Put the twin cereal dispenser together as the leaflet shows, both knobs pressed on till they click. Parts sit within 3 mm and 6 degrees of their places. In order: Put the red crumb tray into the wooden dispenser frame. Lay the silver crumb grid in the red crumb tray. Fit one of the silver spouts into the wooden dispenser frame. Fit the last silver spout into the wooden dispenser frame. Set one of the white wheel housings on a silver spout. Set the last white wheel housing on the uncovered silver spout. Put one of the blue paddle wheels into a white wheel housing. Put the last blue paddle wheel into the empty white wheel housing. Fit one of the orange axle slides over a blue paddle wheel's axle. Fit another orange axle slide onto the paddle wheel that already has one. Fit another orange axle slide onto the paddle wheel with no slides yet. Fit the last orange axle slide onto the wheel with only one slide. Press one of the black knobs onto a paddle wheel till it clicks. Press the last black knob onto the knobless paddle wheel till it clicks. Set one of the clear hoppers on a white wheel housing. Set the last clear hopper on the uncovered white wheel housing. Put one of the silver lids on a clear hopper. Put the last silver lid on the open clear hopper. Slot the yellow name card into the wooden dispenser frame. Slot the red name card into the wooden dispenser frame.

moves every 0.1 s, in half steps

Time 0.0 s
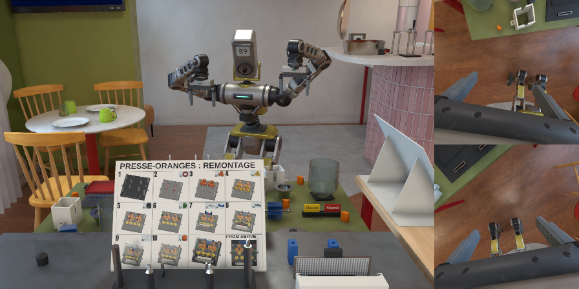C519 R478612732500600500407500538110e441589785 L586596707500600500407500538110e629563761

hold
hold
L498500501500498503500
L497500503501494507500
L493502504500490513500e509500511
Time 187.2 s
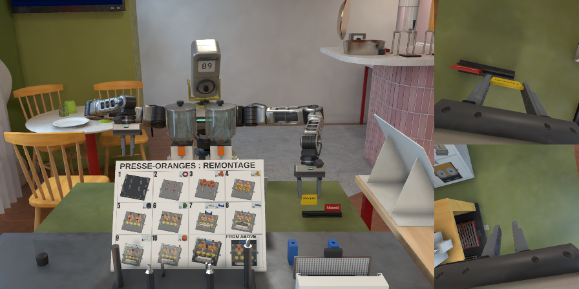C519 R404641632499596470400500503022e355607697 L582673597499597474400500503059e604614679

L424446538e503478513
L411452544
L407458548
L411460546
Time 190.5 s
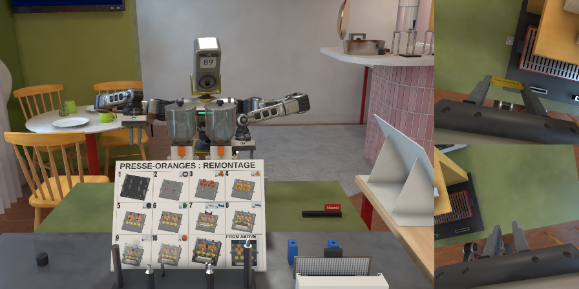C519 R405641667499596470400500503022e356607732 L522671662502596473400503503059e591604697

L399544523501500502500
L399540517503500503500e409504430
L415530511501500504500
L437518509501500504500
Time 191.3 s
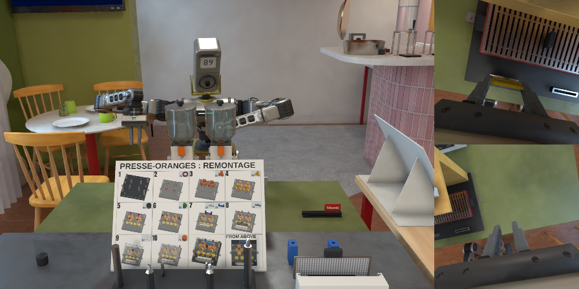C519 R405641667499596470400500503022e356607732 L500679666499597474400500503059e569606680

hold
hold
L502498499
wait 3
L501502502
L504506505
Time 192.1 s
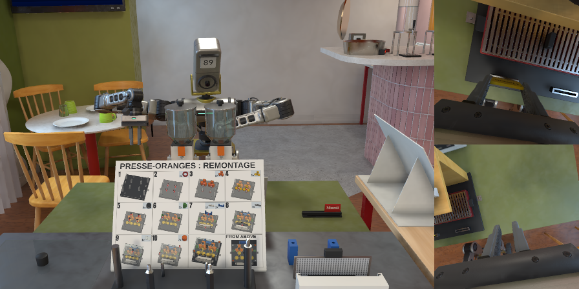C519 R405641667499596470400500503022e356607732 L500679666499597474400500503059e570606681

L504508507498502501500
L502508506
L503506503
L502504499
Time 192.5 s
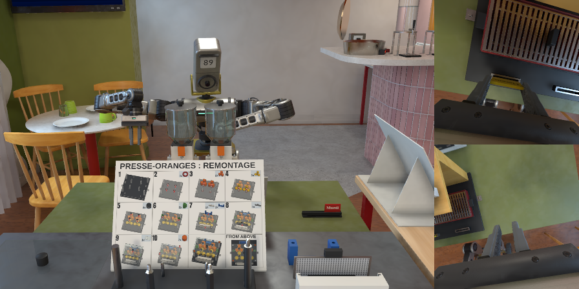C519 R405641667499596470400500503022e356607732 L501681667499596473400500504059e571607681

L502504496
L500504494
L500504494
L500504497
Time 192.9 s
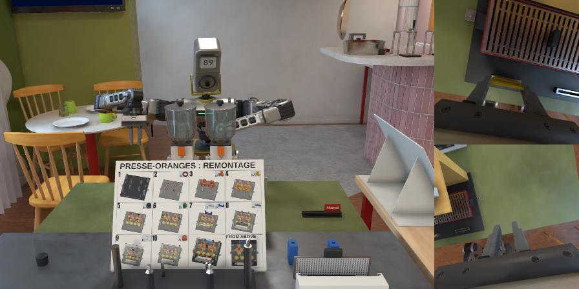C519 R405641667499596470400500503022e356607732 L501681666499596474400500504059e571607681

L502508499
L501512502
L501514502
L501512502
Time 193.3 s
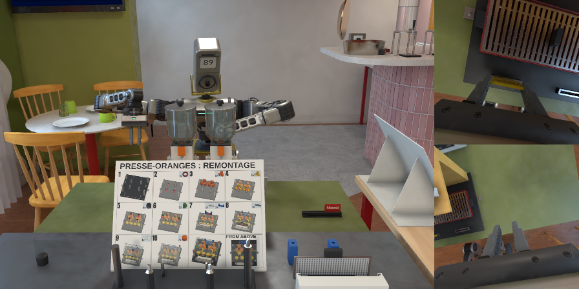C519 R405641667499596470400500503022e356607732 L501683666498596473400499504059e571609680

L501508502
L501506502
hold
hold
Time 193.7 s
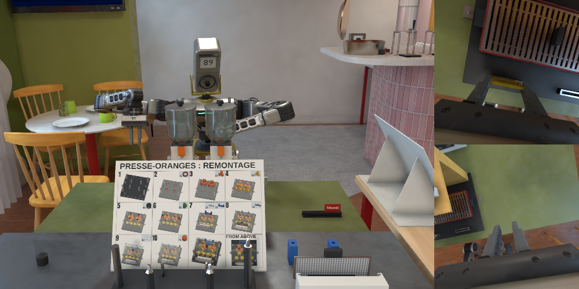C519 R405641667499596470400500503022e356607732 L501684666498596473400499504059e571609680

L501502502500500500514
L501496502502500499510
L502470499
L507444496500500500500e516464516
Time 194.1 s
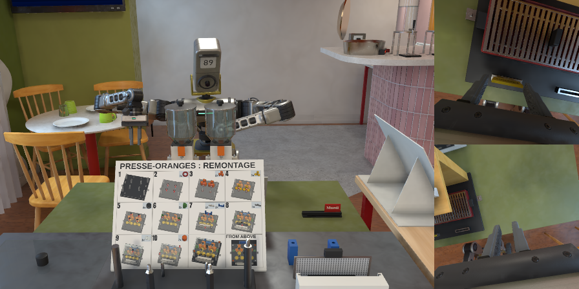C519 R405641667499596471400500503022e356607732 L502680666499596473400500504069e571608681

L542442488494500502500e552470537
L579456475490500503500e587486560
L607482465490500503500e606510578
L618504460488500502500e605528590
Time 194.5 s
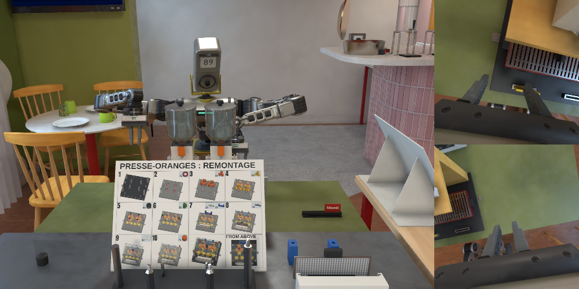C519 R405641667499596470400500503022e356607732 L519673660496594467400498504069e587605692

L622514455488500502500e590534594
L616514449487500503500e572530591
L611508440487500500500e553528578
L609502434487500500500
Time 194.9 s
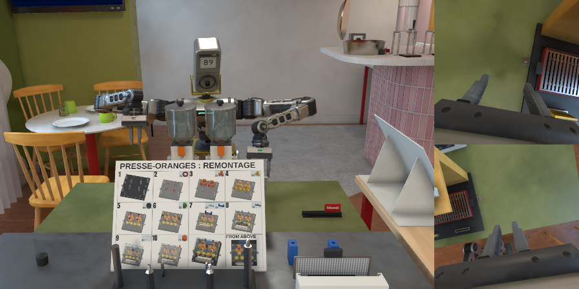C519 R405641667499596470400500503022e356607732 L544675649495591459400497505069e603611711

L607496425487498500500
L605494419489498499500
L602494416489500499500
L602498416487500498500
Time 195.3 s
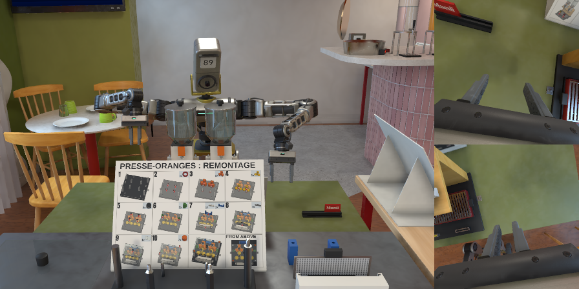C519 R405641667499596470400500503022e356607732 L566674632495587451400496504069e607615718

L601500412487498498500e495498488
L597500407486498499500e489496475
L594500407486500499500e484498466
L594502410487500498500
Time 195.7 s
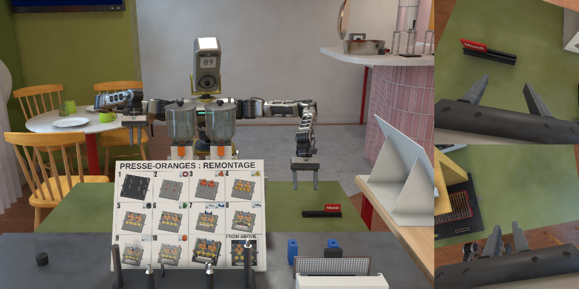C519 R405641667499596470400500503022e356607732 L587675612496582443400498504069e605615714

L593502411487498498500
L588504415487498498500
L573504428489500499500
L554502444492500499500
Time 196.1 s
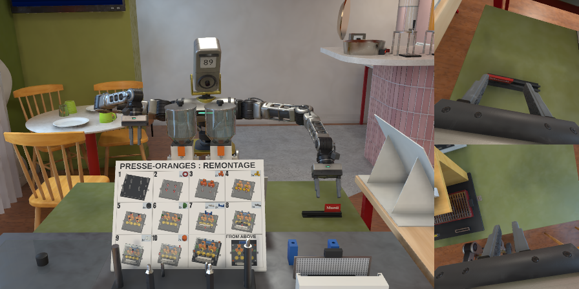C519 R405641667499596470400500503022e356607732 L605675596497578437400499504069e599619703

L528502468
hold
L497500497499500498500
hold
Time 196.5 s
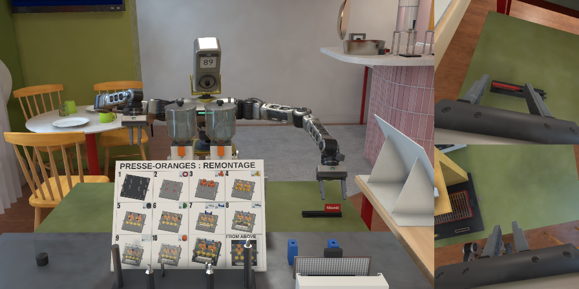C519 R405641667499596470400500503022e356607732 L607675594498577436400500503069e596621699

hold
L497500500
hold
L498510501
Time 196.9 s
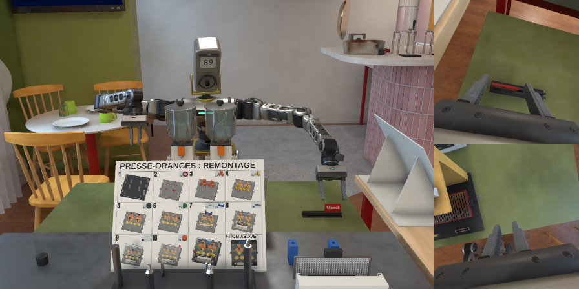C519 R405641667499596470400500503022e356607732 L607676594498577436400500503069e596621699

L497528500500498500500
L497540500
L497540500
L498530501
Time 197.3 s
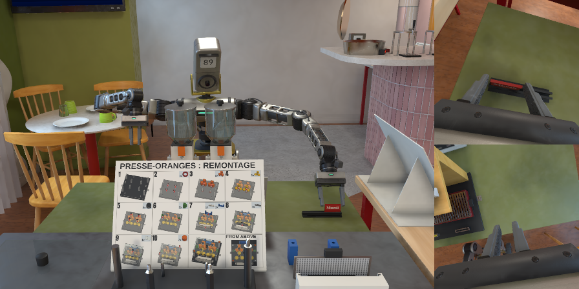C519 R405641667499596470400500503022e356607732 L606683594498577436400500503069e595624698

hold
hold
L500500500
L500500500500500500483
hold
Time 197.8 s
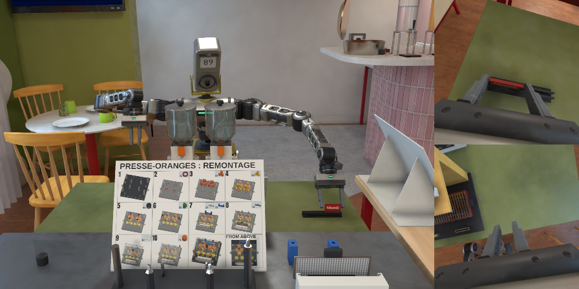C519 R405641667499596470400500503022e356607732 L606684594498577436400500503065e595625698

L500500500
hold
hold
hold
L500486500500500500490
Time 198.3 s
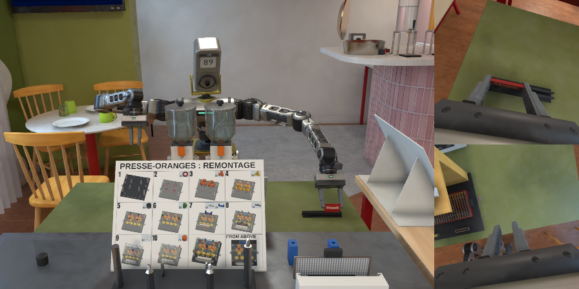C519 R405641667499596470400500503022e356607732 L606684594498577436400500503059e595625698

L500472500
L501462502e505476503
L497462505
L474470525
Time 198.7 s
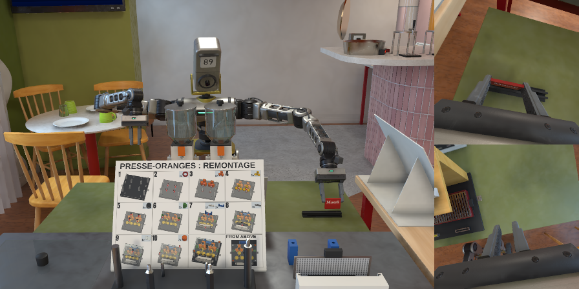C519 R405640667499596470400500503022e356607732 L606677594498577436400500502059e596621700

L448480550498500501500
L429486571
L416494584498500501500
L410500589497502500500
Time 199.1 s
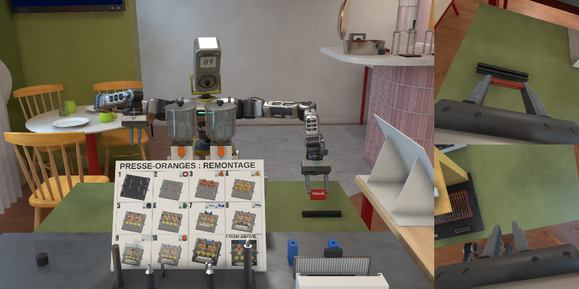C519 R405641667499596471400500503022e356607732 L592674608499576435400500502059e605617713

L409502590
L408502586498500501500
L404500581
L399500575500500500500
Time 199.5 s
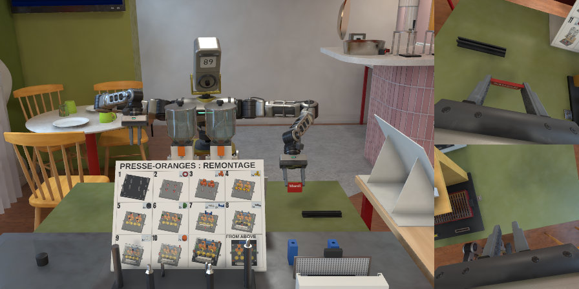C519 R405641667499596471400500503022e356607732 L573674626498574433400500502059e609618724

L393498569e496494493
L387498562
L382494555
L381496551
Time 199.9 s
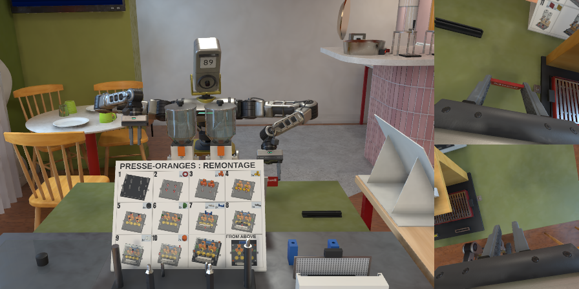C519 R405641667499596470400500503022e356607732 L549673640499574433400500503059e607617718

L381496551e454484411
L379496550e438480398
L377496549e413484388
L376496545e394488388
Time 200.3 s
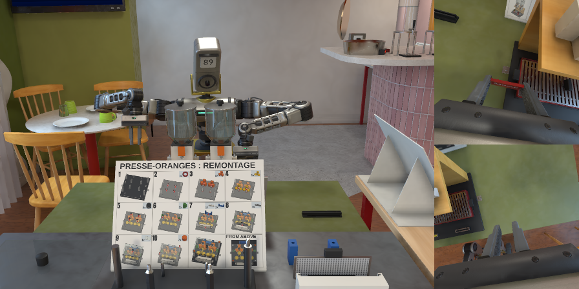C519 R405640667499596470400500503022e356607732 L523672651499574433400500503059e593613697

L376494539e381492396
L377494534e371494410
L376496529503502500500e363500428
L374498528e361504444
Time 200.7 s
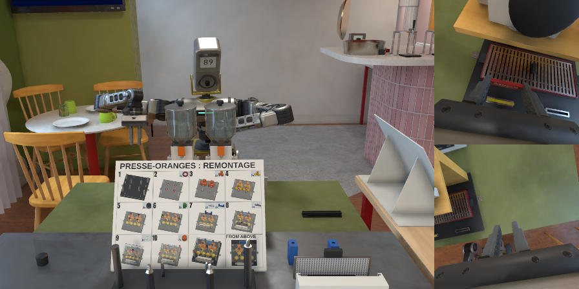C519 R405641667499596470400500503022e356607732 L497671658499575434400500503059e566612677

L377496528e363504462
L380504528501500502500e369512475
L381516527504500502500e370522489
L399532523e394528498
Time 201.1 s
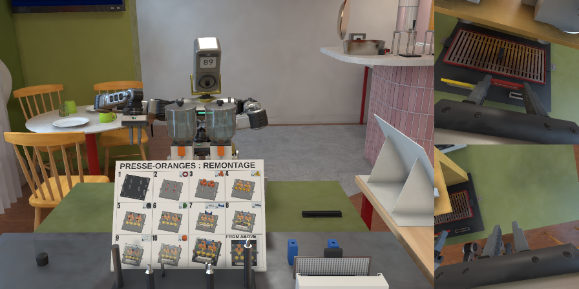C519 R405640667499596470400500503022e356607732 L472672664499576435400500502059e537615672

L426542518e420530505
L459536511
L483518504
hold
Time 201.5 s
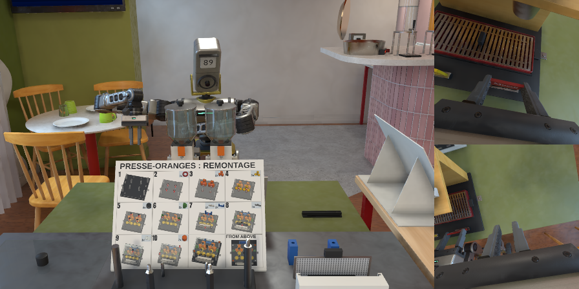C519 R405640667499596470400500503022e356607732 L461679667498576436400500503059e525620673

hold
hold
L501502502
L501504504
L501506504
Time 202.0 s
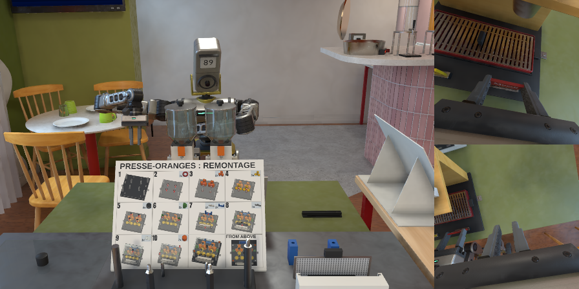C519 R405641667499596470400500503022e356607732 L461680667498576436400500503059e525620673

L500506503
L500506500
L499506496
L500504494
